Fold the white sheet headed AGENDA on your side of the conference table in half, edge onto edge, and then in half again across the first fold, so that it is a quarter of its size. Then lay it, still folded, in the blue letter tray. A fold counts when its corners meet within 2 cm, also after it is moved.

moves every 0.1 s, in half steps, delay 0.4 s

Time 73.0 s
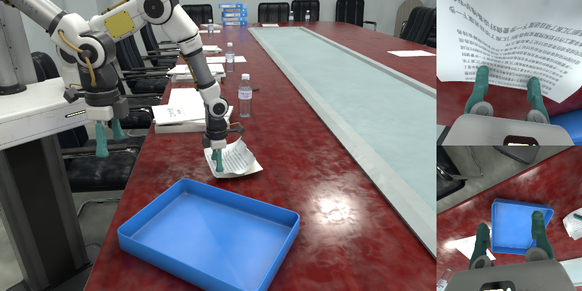C527 R440581409499600500513500599072e375486415 L496635484500600500519500402064e461514478

L498510501500500500490
L498510501500500500490
L497510499500500500507
hold
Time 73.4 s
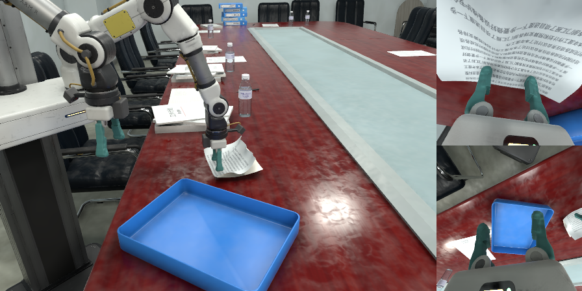C527 R440581409500600500513500599072e375486415 L496635484500600500519500402056e461514478

hold
hold
hold
hold
L498510501
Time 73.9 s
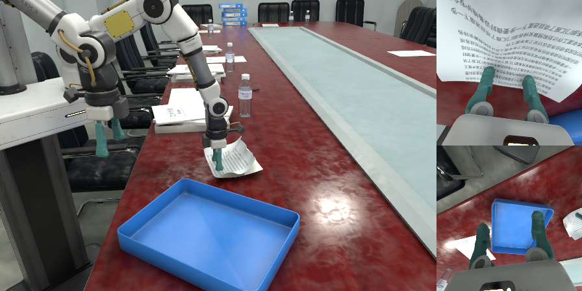C527 R440581409500600500513500599072e375486415 L496635484501600500519500402048e461514478

hold
hold
L498512501
L498514501500500500495
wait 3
L498516501501500502490
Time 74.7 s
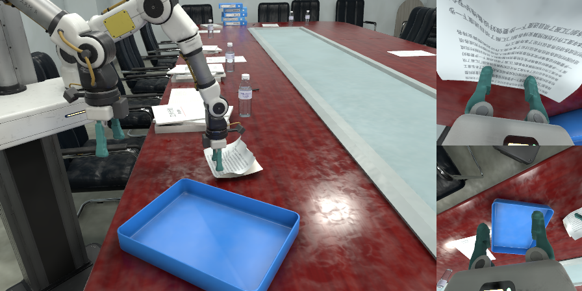C527 R440581409500600500513500599072e375486415 L496635484501600500519500402055e461514478

hold
L498516501500500500493
hold
hold
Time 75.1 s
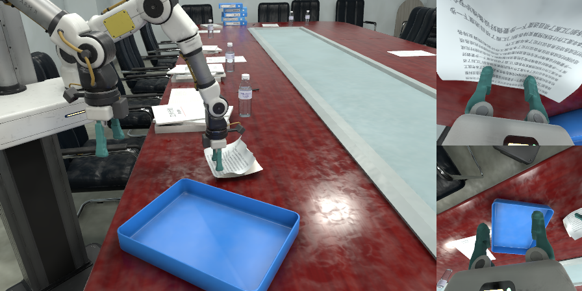C527 R440581409500600500513500599072e375486415 L496635484501600500519500402050e461514478

hold
hold
hold
L498494501501500502503
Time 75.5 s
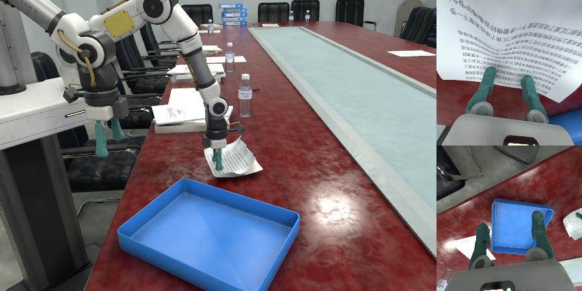C527 R440581409500600500513500599072e375486415 L496635484501600500519500402044e461514478

L496474502501500502528
L497452508500500500500
L495442518
L501452532
L506470539
L507486530
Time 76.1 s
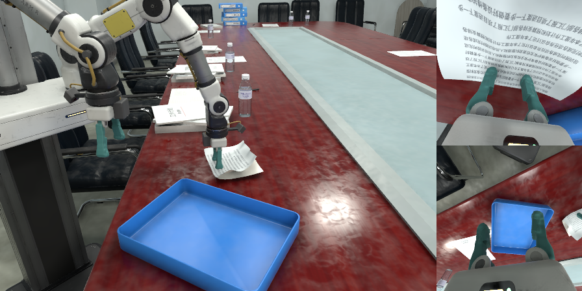C527 R440581409499600500513500599072e375487415 L496633484500600500519500402044e460512478

hold
hold
hold
L498502501
